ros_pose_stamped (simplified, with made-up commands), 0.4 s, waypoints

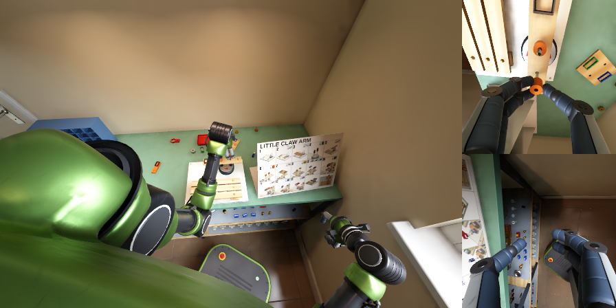R 400 -241 904, 26 -1 -97, -75 -63 -19, 41, tips 0 -30 145, 12 28 147, -12 29 147. L 530 263 948, 10 -16 -98, 84 54 0, 11, tips 0 13 146, 12 -16 146, -12 -13 147. Base. Camera 99 35 1577, 54 28 -79, 46 -89 0
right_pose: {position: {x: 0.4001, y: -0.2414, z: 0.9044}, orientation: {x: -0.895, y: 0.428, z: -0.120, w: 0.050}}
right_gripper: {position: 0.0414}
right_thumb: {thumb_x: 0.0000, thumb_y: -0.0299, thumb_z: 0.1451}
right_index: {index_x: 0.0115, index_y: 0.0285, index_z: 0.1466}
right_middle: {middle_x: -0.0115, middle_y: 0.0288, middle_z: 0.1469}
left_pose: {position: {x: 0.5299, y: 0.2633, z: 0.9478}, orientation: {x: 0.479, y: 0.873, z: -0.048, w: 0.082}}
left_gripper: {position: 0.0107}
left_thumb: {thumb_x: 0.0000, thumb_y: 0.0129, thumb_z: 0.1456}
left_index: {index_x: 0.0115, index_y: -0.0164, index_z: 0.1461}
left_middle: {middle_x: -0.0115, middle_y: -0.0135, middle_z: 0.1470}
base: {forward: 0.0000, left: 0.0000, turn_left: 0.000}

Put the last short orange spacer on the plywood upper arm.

right_pose: {position: {x: 0.3999, y: -0.2413, z: 0.9045}, orientation: {x: -0.895, y: 0.428, z: -0.120, w: 0.050}}
right_gripper: {position: 0.0417}
right_thumb: {thumb_x: 0.0000, thumb_y: -0.0292, thumb_z: 0.1451}
right_index: {index_x: 0.0115, index_y: 0.0286, index_z: 0.1465}
right_middle: {middle_x: -0.0115, middle_y: 0.0295, middle_z: 0.1468}
left_pose: {position: {x: 0.5292, y: 0.2636, z: 0.9175}, orientation: {x: 0.479, y: 0.872, z: -0.048, w: 0.086}}
left_gripper: {position: 0.0000}
left_thumb: {thumb_x: 0.0000, thumb_y: 0.0098, thumb_z: 0.1445}
left_index: {index_x: 0.0115, index_y: -0.0131, index_z: 0.1451}
left_middle: {middle_x: -0.0115, middle_y: -0.0110, middle_z: 0.1464}
